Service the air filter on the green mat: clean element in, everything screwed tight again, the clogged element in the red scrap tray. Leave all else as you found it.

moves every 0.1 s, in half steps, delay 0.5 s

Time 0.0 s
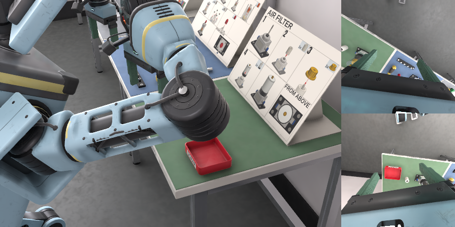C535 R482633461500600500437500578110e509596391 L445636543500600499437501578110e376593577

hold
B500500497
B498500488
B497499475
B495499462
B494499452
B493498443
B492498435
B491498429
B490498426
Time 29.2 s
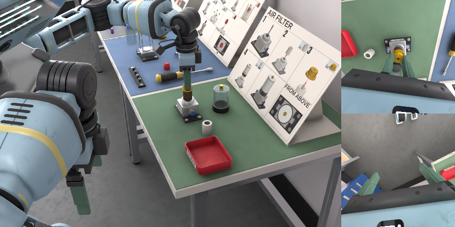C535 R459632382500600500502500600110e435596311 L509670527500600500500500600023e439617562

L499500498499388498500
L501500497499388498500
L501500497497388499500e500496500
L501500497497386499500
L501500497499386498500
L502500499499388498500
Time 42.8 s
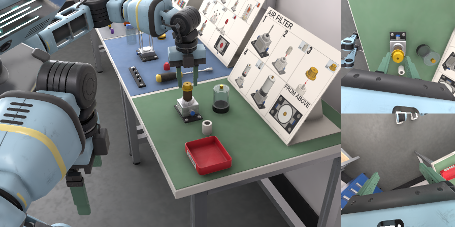C535 R459633381500600500502500600110e435595311 L509669527500600500600500499038e439614561

L501500502500612500500e500500500
L500500500500614500500
L500500500500614500500
L500500500500612500500
L500500500500612500500e498500501
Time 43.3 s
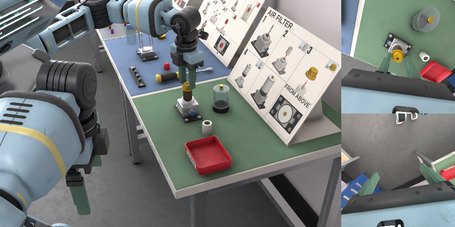C535 R459632381500600500502500600110e435595311 L509669526500600500547500412038e439614561

L500500500500612500500
L500500500500612500500
L500500500501614502500
L500500500501614502500e503500501
L500500500500612500500
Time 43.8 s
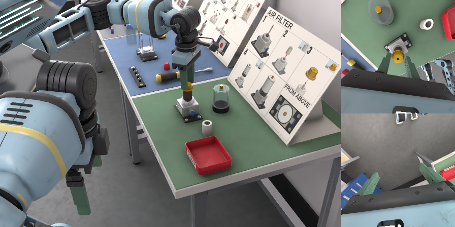C535 R459633381500600500502500600110e435595311 L509669527500600500446500416038e439616562

L500500500500612500500
L500500500500612500500e501500502
L500500500500608500500
L500500500500590500500
L500500500500564500500
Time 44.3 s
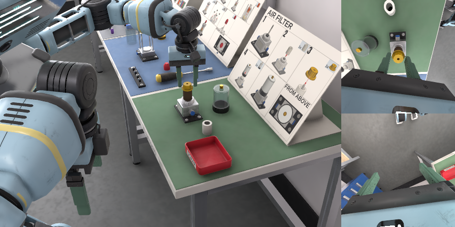C535 R459633381500600500502500600110e435595311 L509669527500600500400500507038e440616562

L501500502500534500500
hold
L500500500
hold
L500500500502500499462
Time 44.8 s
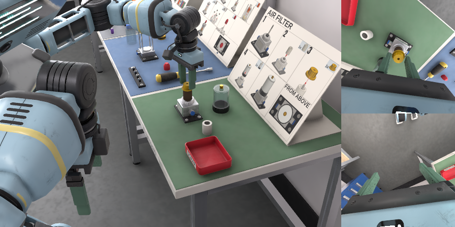C535 R459632381500600500502500600110e435595311 L509669526500600499447501585038e439617562

L500500500502498499500
L500500500500488500500
L499500498498450501500e500494500
L499500498500410500500
L501500497500392500500
L501500497499390498500e500496500
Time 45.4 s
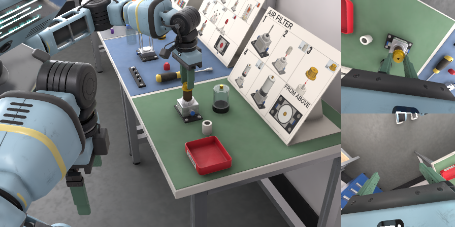C535 R459632381500600500502500600110e435595311 L509669527500600500455500589031e439617562

Re503504503 L501500497499388498500
L501500497499388498500
Re500502500 L501500497499388498500e498494501
L501500497499390498500
L502500499499390498500
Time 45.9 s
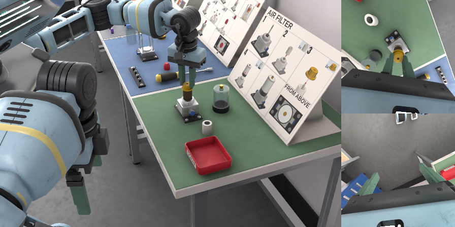C535 R459633382500600500501500600110e435595311 L509669527500600501409500541023e440616562

L502500499499388498500
L502500499501388497500e496496501
L502500499501388497500
L504500499501388497500
L502500499501388497500e499492498
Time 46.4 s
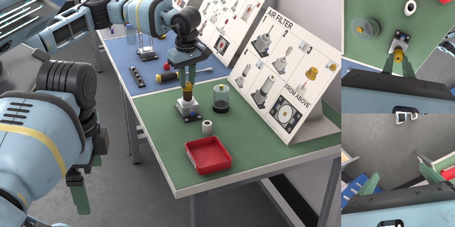C535 R459632382500600500502500600110e435595311 L508669527499600500419500441023e440615561

L502500499501388497500
L502500499501388497500
L502500499502388499500
L503498501502388499500
L503498501502390499500e499492498
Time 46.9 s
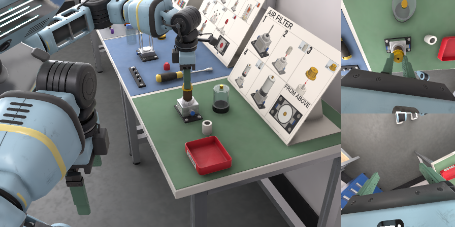C535 R459633382500600500502500600110e435595311 L508669527499600500511500401023e440615561

L503496501500388500500
L503496501502388499500
L502494499502392499500
L500496500499412498500
L500498500499438498500e496492501
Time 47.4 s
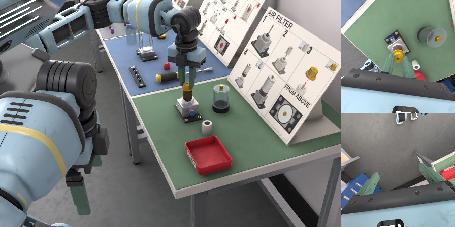C535 R459633381500600500502500600110e435595311 L508669527499600500592500461023e439614561

L500498500500466500500
L500498500
hold
hold
hold
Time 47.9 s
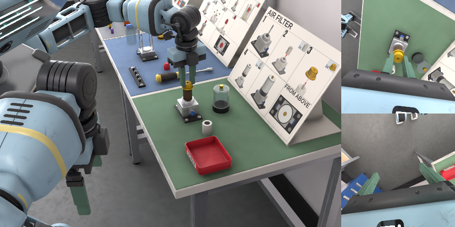C535 R459632381500600500502500600110e435596311 L509668527500600500586500551023e439613561

L500490500
L500478500500502500500
L501462504500506500500
L503454508500512500500
L505462519500514500500
L509482531500516500500
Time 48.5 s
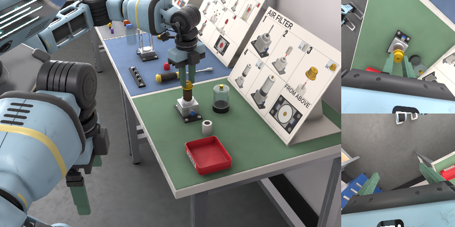C535 R459633381500600500502500600110e435596311 L509667527500600500581500559023e439612561

L515512546500520500500
L518540555500522500500
L520562565500520500500
L522572571502520499500
L522580571502522499500
